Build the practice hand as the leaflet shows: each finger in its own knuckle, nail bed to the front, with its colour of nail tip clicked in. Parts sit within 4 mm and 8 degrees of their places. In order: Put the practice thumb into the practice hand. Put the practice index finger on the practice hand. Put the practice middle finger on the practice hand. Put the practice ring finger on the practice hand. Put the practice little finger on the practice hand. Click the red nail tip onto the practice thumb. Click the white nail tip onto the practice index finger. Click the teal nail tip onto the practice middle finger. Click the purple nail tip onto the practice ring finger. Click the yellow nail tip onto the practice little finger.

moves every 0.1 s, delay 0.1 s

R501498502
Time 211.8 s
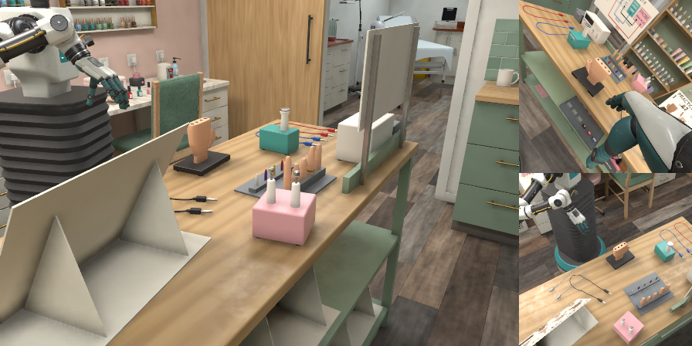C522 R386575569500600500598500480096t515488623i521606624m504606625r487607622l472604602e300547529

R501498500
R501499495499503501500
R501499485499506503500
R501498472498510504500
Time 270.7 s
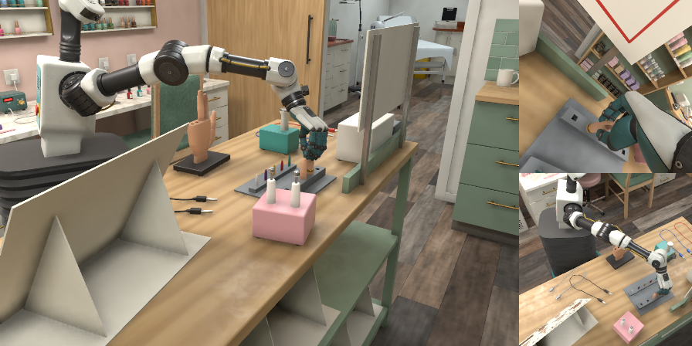C522 R536604538492599488583500444011t515532624i521558626m504557626r487551621l472553610e440542552

hold
R498497501t501518494i499487495
R498492501
R497486501i500486495
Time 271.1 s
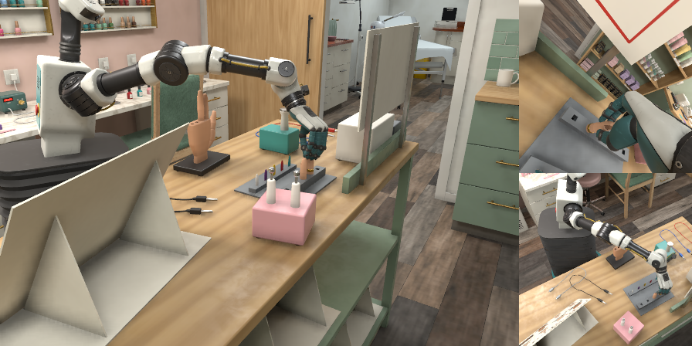C522 R536604539492599488583500444011t515531624i520558626m503556625r487550621l472552610e440542552

R497481501t502519494i500486495
R495480501
R488482506500499500500t502520494
R478483512501498500500t502520493i498486494
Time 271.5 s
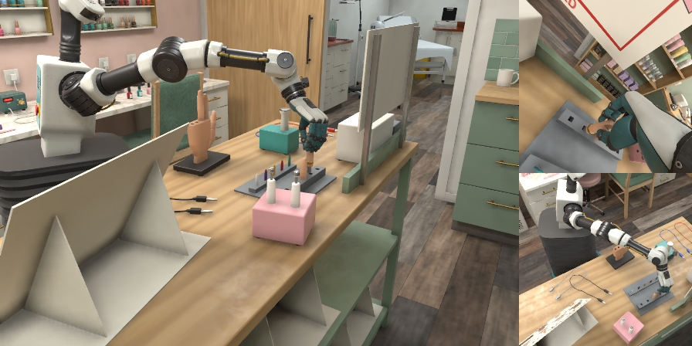C522 R536598539492599488583500444010t514532624i522557626m503556625r487550621l472552610e439540552

R467482517i498485494
R458480519501498499500t502521492i498484494m501493497
R452479518501498499500t503522492
R448479515501498500500
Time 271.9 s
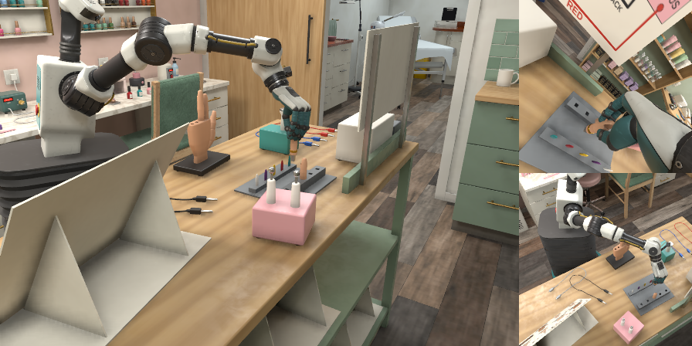C522 R522591546494599489585499447010t514532624i521558626m503556626r487550621l472552610e429527545

R447480513501498500500i499483493
R447480513501498500500
R448479513501498501500
R449478512501498501500
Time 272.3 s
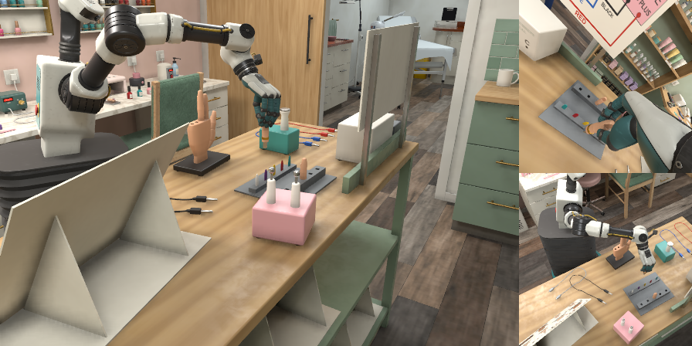C522 R502583551496599491586499450009t514532624i523557626m504556626r487550621l472552610e414520531

R448478511501498501500
R446478510501498501500
R447478511
R447478512501499501500
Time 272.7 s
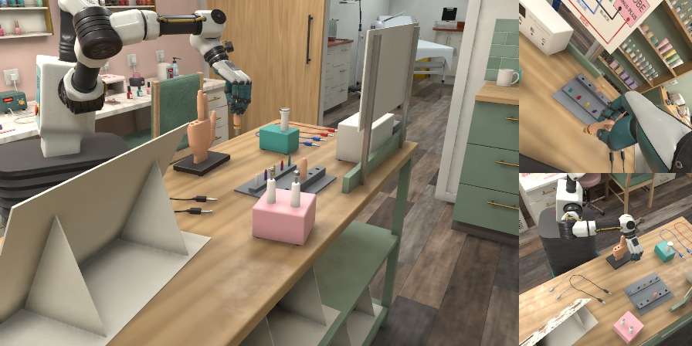C522 R481575555497600492588499452009t514532624i523557626m504556626r487550621l472552610e402521520

R448481516501499501500
R450485519500498501500
R457490522500499501500
R466494522
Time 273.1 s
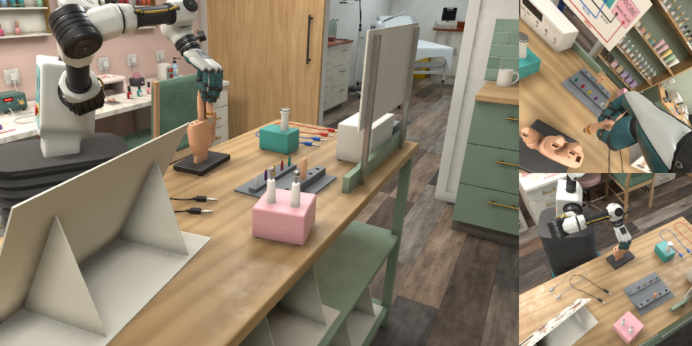C522 R461568562497600492589499454009t514532624i523557626m504556626r487550621l472552610e391520515

R475496520
R481497516
R488498510
Rt504521493i497483493
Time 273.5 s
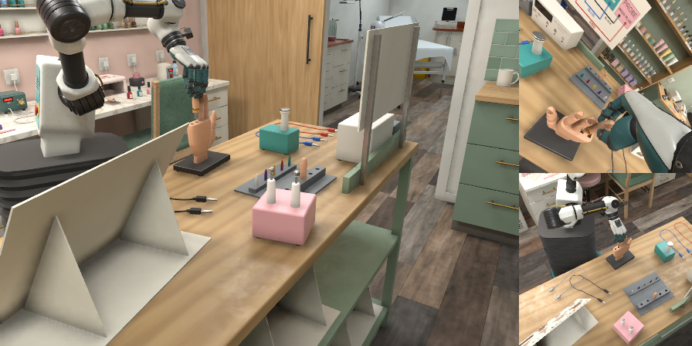C522 R451567569497600492589499454009t514532624i523557626m504556626r487550621l472552610e383511520

hold
hold
hold
hold
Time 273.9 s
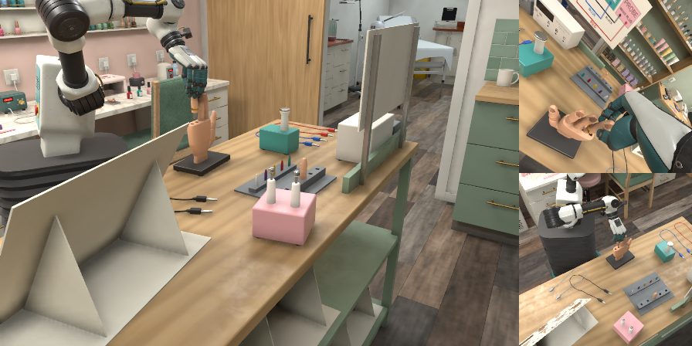C522 R451567569496600493589500454010t515532624i522557626m504556626r487550621l472552610e382510521

R500497502
hold
hold
hold
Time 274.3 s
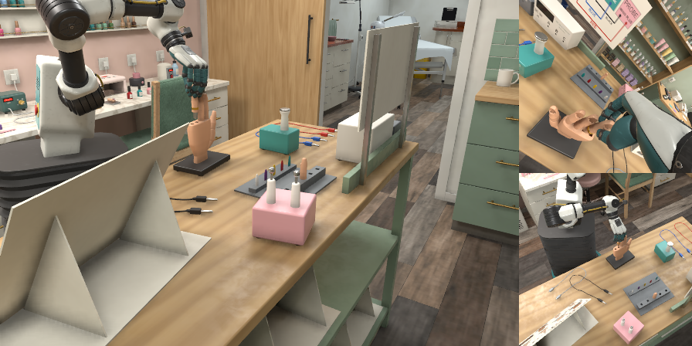C522 R451567569496600493589500454010t515532624i522557626m504556626r487550621l472552610e382510522

hold
R499500500501500500500
R500502500502501500500
R501504500502502500500
R501504500502502501500
R500504501
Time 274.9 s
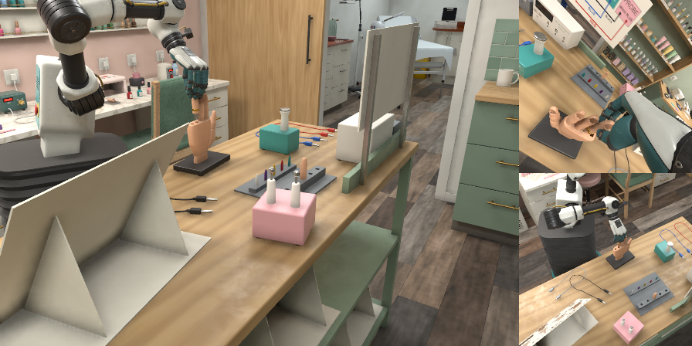C522 R452568569496600495588501453010t515532624i522557626m504556626r487550621l472552610e384512520

R500503501501501500500
R499504502i498482492m501494497
R499504502
R499498501
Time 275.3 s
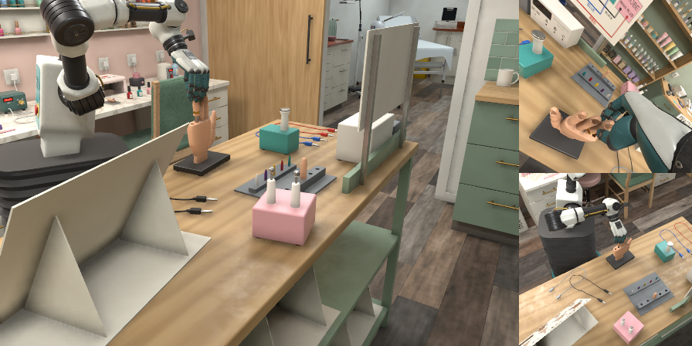C522 R452570569495600497587502451009t515532624i522557626m504556625r487550621l472552610e385513519

hold
hold
hold
Rt505522492i497482492m500495498
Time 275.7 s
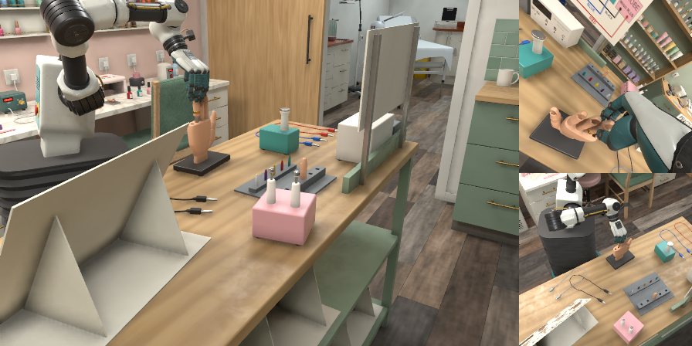C522 R452570569495600497587503451010t515532624i523557626m504556625r487550621l472552610e385513519

hold
R499498501
R499496501
hold
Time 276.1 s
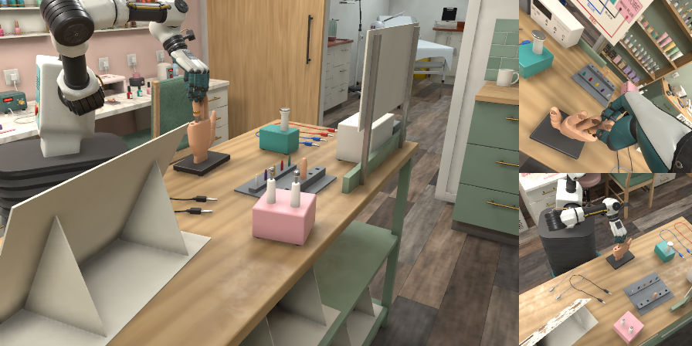C522 R452570569495600496587503451010t515532624i522557626m504555625r487550621l472552610e385513519

R498496501
hold
hold
hold
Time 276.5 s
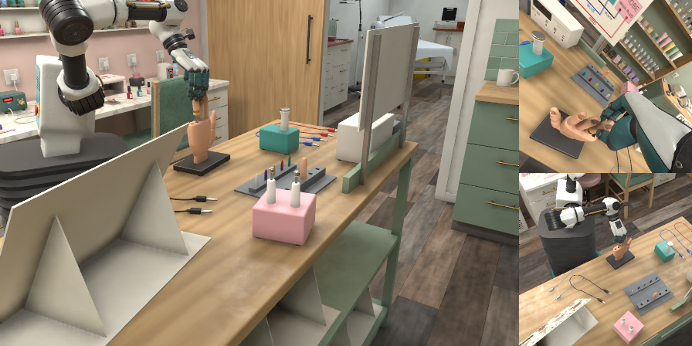C522 R452569569495600496587503451010t515532624i522557626m504555625r487550621l472552610e385513520

R499499501500499500500
R499499500500496500500
R499500499500494500500
R498502499
R498504500
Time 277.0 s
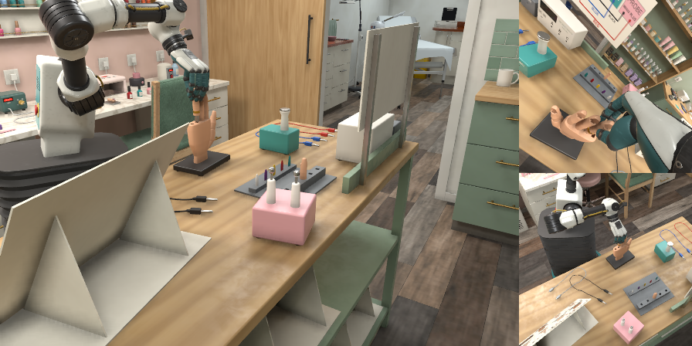C522 R452570569495600496590503456010t515532624i522557626m504555625r487550621l472552610e385515517

R498504500
R498504501
R499504501500500501500
R499505501
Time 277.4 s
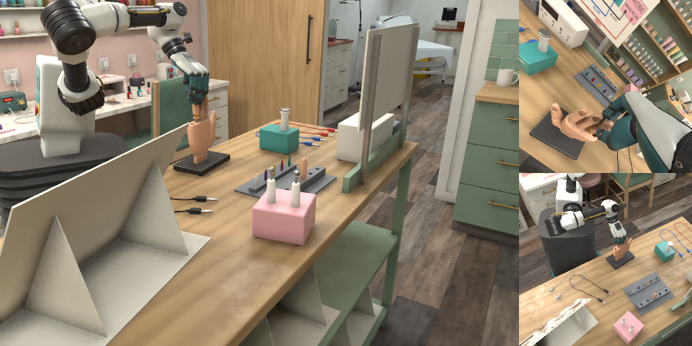C522 R452572569495600496590503456010t516532624i521557626m504555625r487550621l472552610e387518515

R499505501
R498505502t503522492
R498504501
R498504501
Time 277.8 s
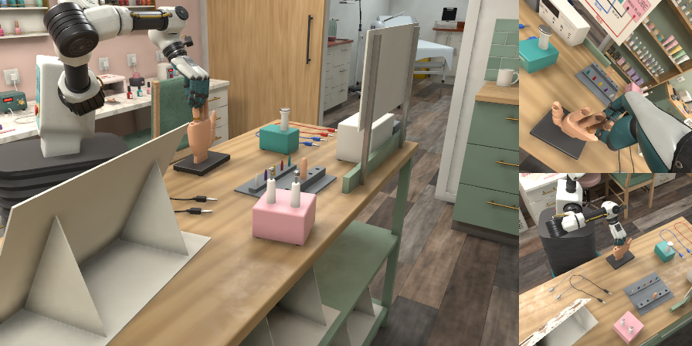C522 R452575569494600496590503456010t516532624i521557626m504555625r487550621l472552610e388519515

R499498501
hold
hold
hold
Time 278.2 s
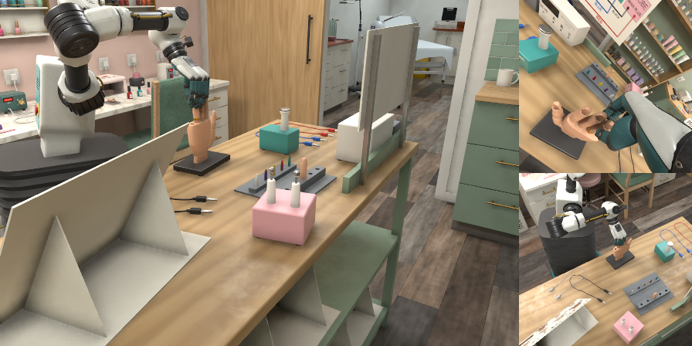C522 R452575569494600496590503456010t516531624i521557626m504555625r487550621l472552610e389519515

Rt502522492m501496499
hold
Rt501519494i498484494m500497499
Rt500508498i499493498m500498499
Rt500499500i500501500m500501500r500501500l500501500
Rt500497500i501502500m500503500r500503500l500503500
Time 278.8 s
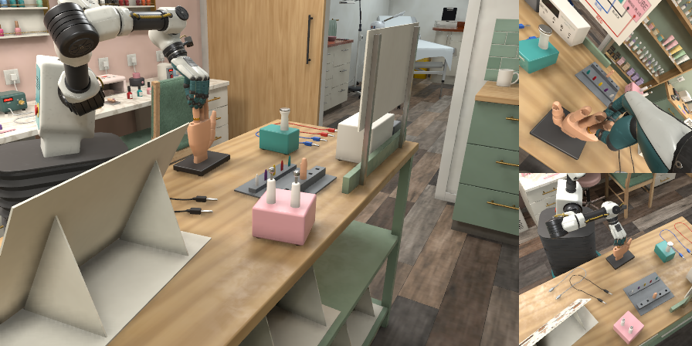C522 R452575569494600496590503456011t515531624i521558626m504555626r487550621l472552610e389519515

Rt500496500i500504500m500505500r500505500l500505500
Rt500487499i500515499m500512499r500519500l500518500
Rt500488500i500515499m500515499l500517500
Rt500494500i500510499m500513500r501512500
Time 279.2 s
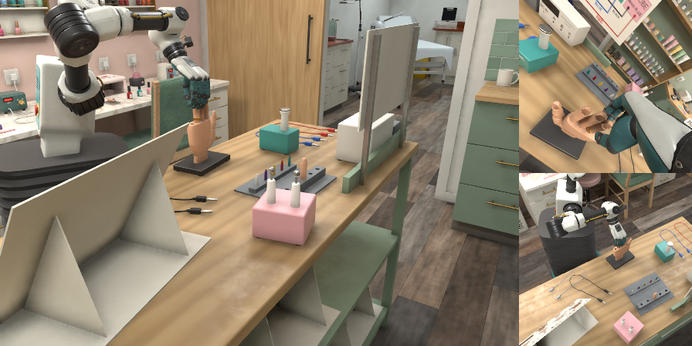C522 R452575569494600496590504456028t516522624i521568626m504564625r487562621l472564610e389519515

Rm500507500r500508500l501509499
Rt500502500m500502500
Rr500504500
Rl500501500
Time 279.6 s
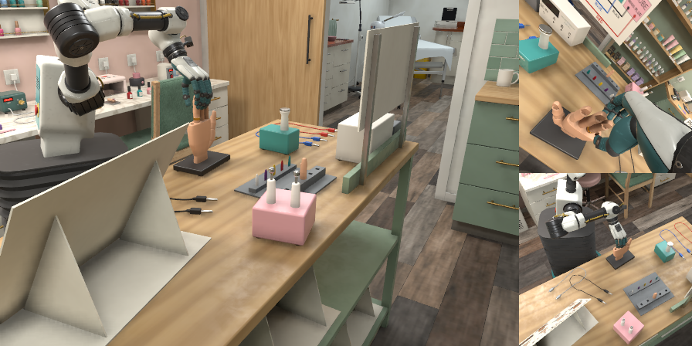C522 R452575569494600496590504457039t515519624i521574625m504574625r487573621l473576609e389519515

hold
R498491501
R498482501
R498475501
R499474501
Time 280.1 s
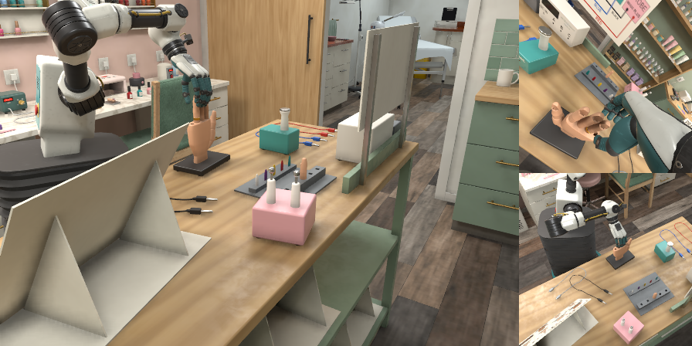C522 R452572569494600496590504456039t516520624i521574625m504574625r488574621l473576609e387517516

R505476498500501499500
R512480494500502499500
R525489488501504499500
R538497482501505499500
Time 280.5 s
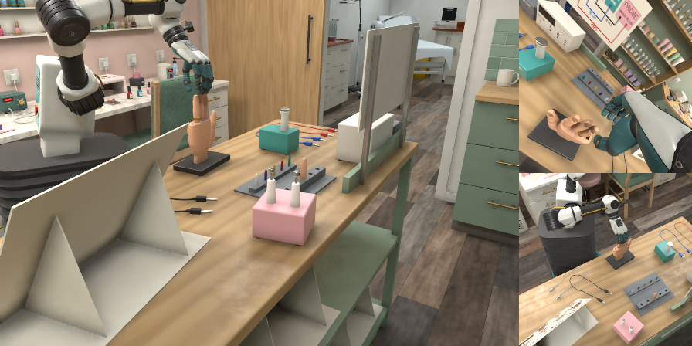C522 R454563568495600496589503455039t516520624i521574625m504574625r488574621l473576609e383513519

R547505478500506499500
R550509476500506499500
R551511476500506499500
R550512477500506498500
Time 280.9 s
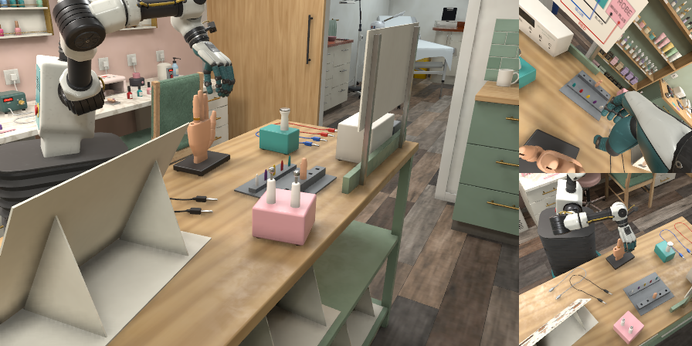C522 R472564559495600498586503449039t516520624i521574625m504574625r488574621l473576609e393517519

R548515478500506498500
R547518477500506498500
R546518476500506498500
R546516476500506497500
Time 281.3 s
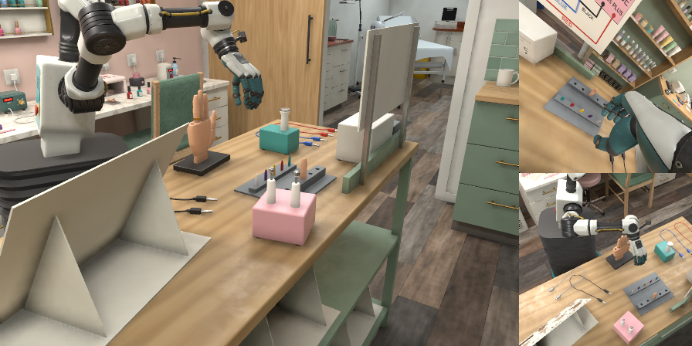C522 R493571549496600499581503442039t516520624i521574625m504574625r488574621l473576609e405519524

R546517476500506497500
R545520476500506498500
R544523477500506498500
R544524479500505498500
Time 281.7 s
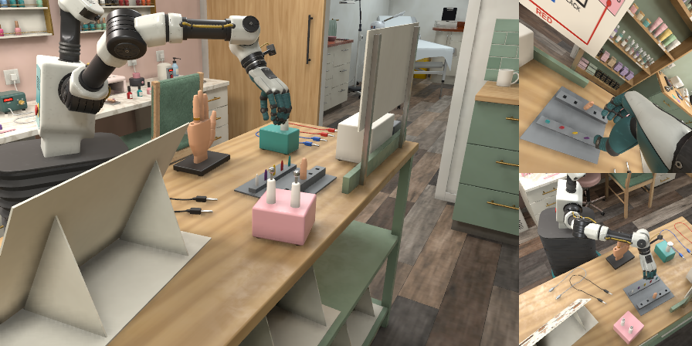C522 R512579539497600500576502435039t516520624i521574625m504574625r488574621l473576609e417523531

R537523483500504497500
R528523487500504497500
R517521492500503498500
R509519495
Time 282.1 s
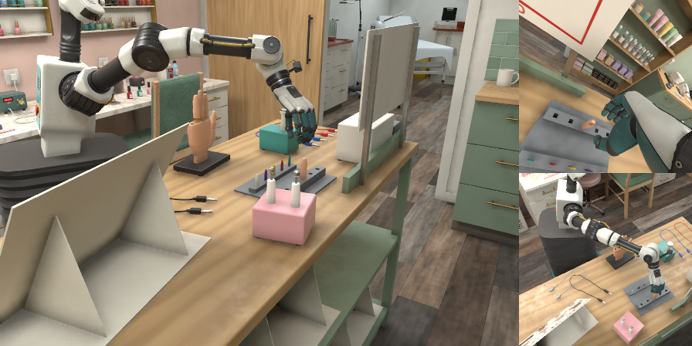C522 R527590531499600500571501430039t515520624i521574625m504574625r488574621l473576609e430532540

R503512497500501499500
hold
R498499501
hold
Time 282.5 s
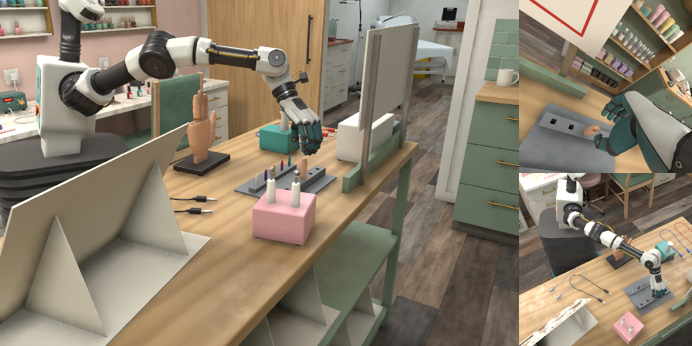C522 R531596530500600500570500429039t515520624i521574625m504574625r488574621l473576609e433536542

hold
R497506501
R497514501
R497521501
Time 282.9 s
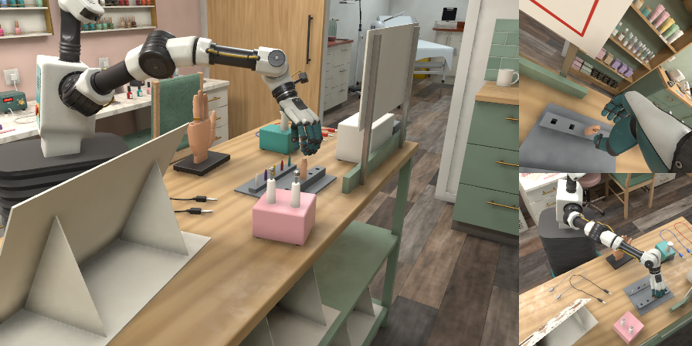C522 R530597530500600500570500429039t515520624i521574625m504574625r488574621l473576609e433536542

R498522501
R498519501
R498514501
R498506501
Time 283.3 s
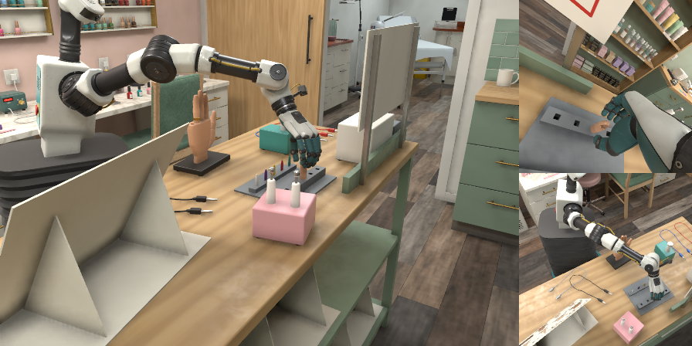C522 R530606530500600500570500429039t515520624i521574625m504574625r488574621l473576609e434539541

R498501500
hold
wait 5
R497498500
hold
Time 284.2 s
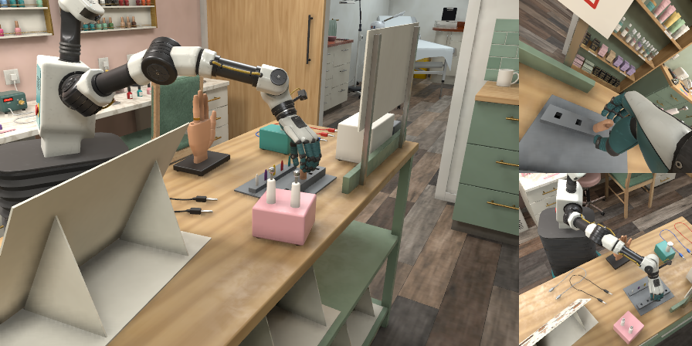C522 R530608530500600500570500429039t515520624i521574625m504574625r488574621l473576609e435540541

hold
hold
Rt500505500i500496500m500495500r500495500l500495500
hold
Ri500496500l500495500
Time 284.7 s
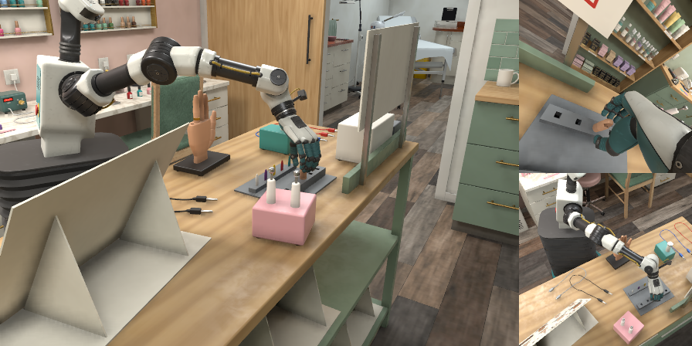C522 R530608530500600500570500429037t516521624i521573625m504573625r488573621l473575609e434540541

Rt499504500i500496500m500495500r500496500l500495500
Rt499504500i500496500r500496500l500495500
Ri500496500m500495500r500496500l500495500
Rt500504500i500495500m500495500r500496500l500495500
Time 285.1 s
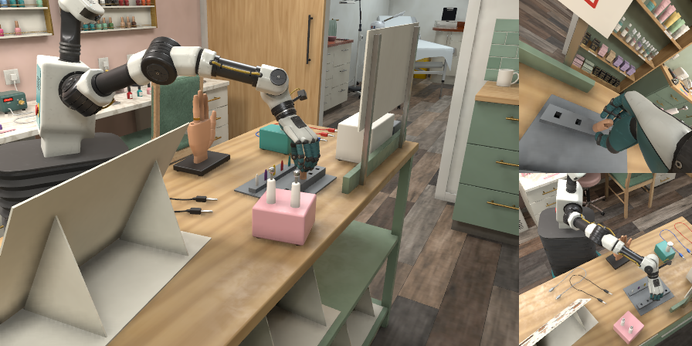C522 R530608530500600500570500429025t515526624i521567625m504566625r488567621l473568609e434540541

Rt500504500i500495500m500495500r500496500l500495500
Rt500504500i500495500m500495500r500496500l500495500
Rt500504500i500495500m500495500r500496500l500495500
Rt500504500i500495500m500495500r500496500l500495500
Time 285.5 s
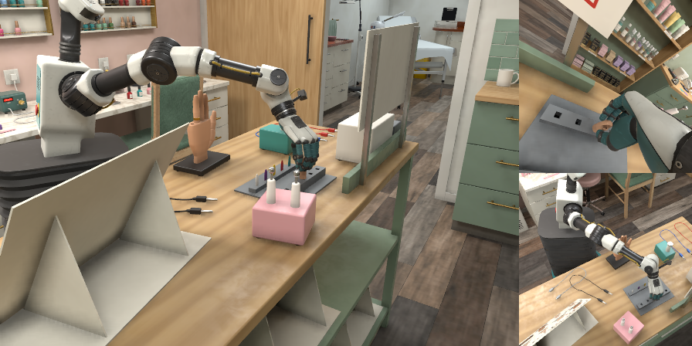C522 R530608530500600500570500429015t515531624i521562625m504560625r488562621l472562609e434540541

Rt500501500i500499500m500499500r500494500l500496500
Rt501510497i499496498m500498498
Rt502518494i499493497m500496498
Rt502523491i499489496m501494497
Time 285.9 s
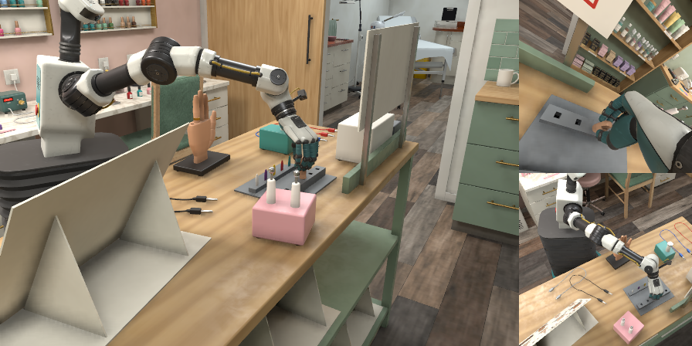C522 R530608530500600500570500429013t515532625i521560626m504559626r488556621l472557609e434540541

Rt501518494i500490497m501495498
Rt501514496m501494498r500499500l500499500
hold
hold
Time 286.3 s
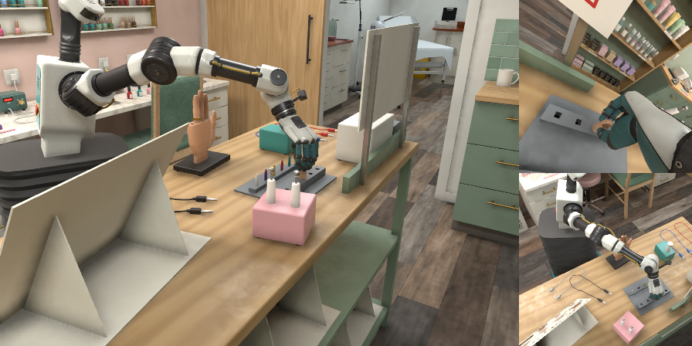C522 R530609530500600500570500429010t515534624i522560626m504559626r488554621l472556609e434540541

Ri499491497m500494497
hold
hold
R498495501
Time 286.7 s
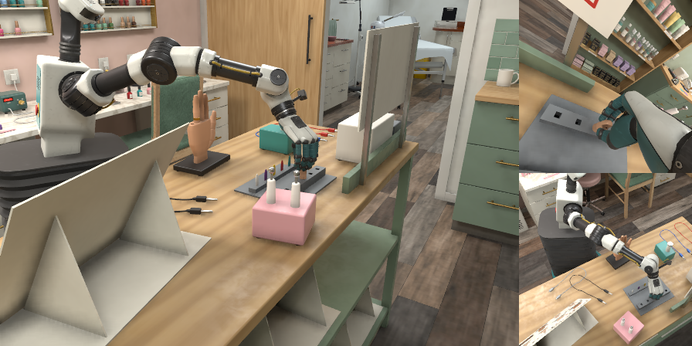C522 R530608530500600500570500429010t515534624i522559625m504559625r488554621l472555609e434540541

R498490500
R498484501
R497482501
R493479504
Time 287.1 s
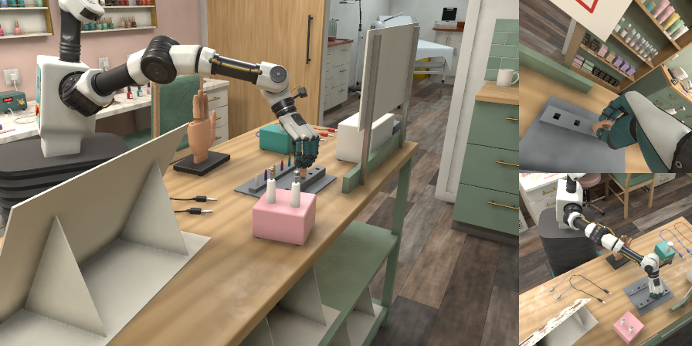C522 R530606530500600500570500429010t515534624i522559625m504559625r488554621l472555609e434539541

R487476508
R479472514499499500500
R469472518499498500500
R460473520500498500500t501516495i499490497
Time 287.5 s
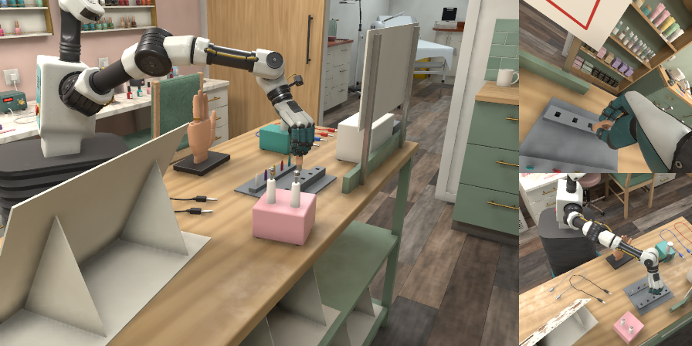C522 R526597533500600500570500429010t515534624i522559625m504559625r488554621l472555609e430533539

R453474518501498500500t501518493i499489496m500493497
R450475517500498501500t501520492i499488495
R450476517500497501500t502521492i499487495
R450478517m501492497
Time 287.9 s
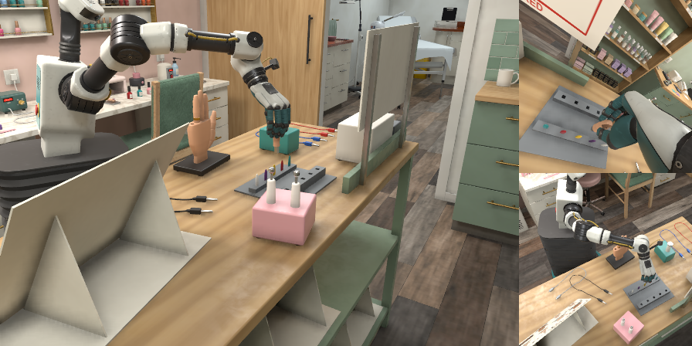C522 R509587540501600500573499431010t515534624i522559625m503559625r488554621l472555609e416525528

R448480516500498501500
R447481514500498501500
R446481513500498501500
R446482513500498501500
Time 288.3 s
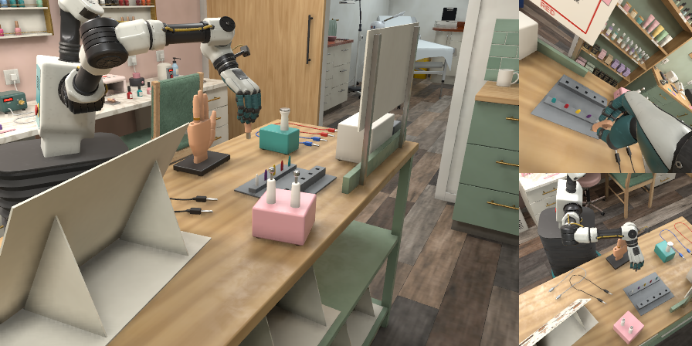C522 R488579546501600500575499434010t515534624i522559625m504559626r488554621l472555609e404528516

R444484515
R445487517500498502500
R447489519
R453492522
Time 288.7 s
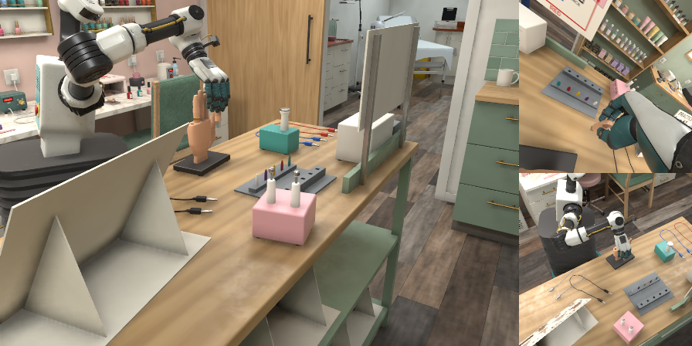C522 R467573552502600499576498435010t515534624i522559625m504559626r488554621l472555609e396534508

R461496524500499501500
R470499524
R479501522
R487501516
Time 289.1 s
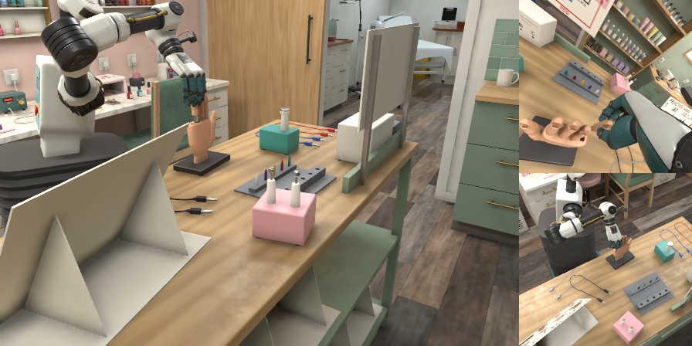C522 R451571560501600499577498437010t515534624i522559625m504559626r488554621l472555609e388525510

R494500509
Rt501516494i498489496
Rt501513496i499491497m501493497
hold
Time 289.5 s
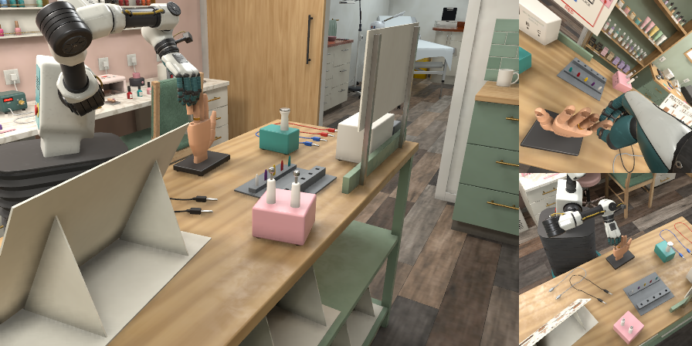C522 R448572564501600499577499436010t515534624i522559625m504559626r488554621l472555609e385519514

Rm501494497
Ri499491497
R499498502
R500498502
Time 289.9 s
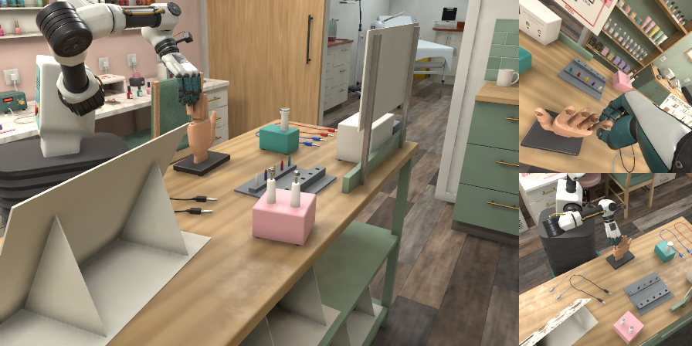C522 R448572564500600500577499436010t515533624i522559625m504559625r488554621l472555609e385519514

hold
hold
hold
R500499500501499501500
